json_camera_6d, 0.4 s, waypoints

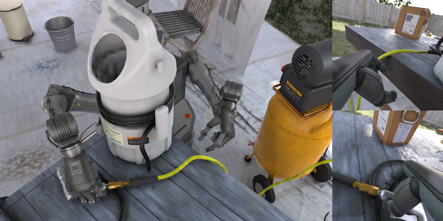R -213 255 935, 24 58 78, 18 77 -62, 23, tips 8 29 147, 26 69 149, 5 71 148, -14 72 145, -32 71 130. L 157 130 1143, -67 70 26, -35 -60 72, 28, tips 18 -24 148, 18 -87 149, 7 -52 88, -11 -48 78, -25 -47 71. Camera 1667, 0 -69 -72
{"right": {"position": [-0.213, 0.255, 0.935], "rotation": [0.955, -0.287, -0.078, 0.179, 0.766, -0.618], "gripper": 0.023, "thumb": [0.008, 0.029, 0.147], "index": [0.026, 0.069, 0.149], "middle": [0.005, 0.071, 0.148], "ring": [-0.014, 0.072, 0.145], "little": [-0.032, 0.071, 0.130]}, "left": {"position": [0.157, 0.130, 1.143], "rotation": [-0.654, -0.391, -0.648, -0.350, -0.602, 0.717], "gripper": 0.028, "thumb": [0.018, -0.024, 0.148], "index": [0.018, -0.087, 0.149], "middle": [0.007, -0.052, 0.088], "ring": [-0.011, -0.048, 0.078], "little": [-0.025, -0.047, 0.071]}}

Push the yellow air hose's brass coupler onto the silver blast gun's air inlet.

{"right": {"position": [-0.227, 0.245, 0.944], "rotation": [0.965, -0.208, -0.158, 0.075, 0.800, -0.596], "gripper": 0.009, "thumb": [0.016, 0.072, 0.131], "index": [0.024, 0.049, 0.140], "middle": [0.006, 0.061, 0.144], "ring": [-0.014, 0.065, 0.142], "little": [-0.033, 0.068, 0.129]}, "left": {"position": [0.156, 0.131, 1.144], "rotation": [-0.654, -0.391, -0.648, -0.351, -0.602, 0.717], "gripper": 0.028, "thumb": [0.017, -0.024, 0.148], "index": [0.018, -0.086, 0.149], "middle": [0.007, -0.052, 0.088], "ring": [-0.011, -0.048, 0.077], "little": [-0.025, -0.047, 0.071]}}
